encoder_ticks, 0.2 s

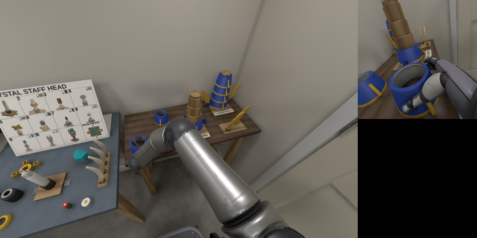R joints 98 -13 32 80 69 93 47, 558 -53 48, 89 -21 -41, -23 -97 0, 81, tips 2 -8 102, 17 110 89, 3 111 91, -11 111 88. Torso joints 715. Base. Head -15 46. Camera 129 -21 629, 67 -18 -72, -26 -97 0
3161,1905,2412,2953,2833,3103,2583,81,2,-8,102,17,110,89,3,111,91,-11,111,88,715,0,0,2048,1877,2571

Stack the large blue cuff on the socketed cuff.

3161,1905,2412,2954,2833,3103,2583,81,4,7,105,19,104,95,3,103,98,-12,101,96,715,0,0,2048,1877,2571
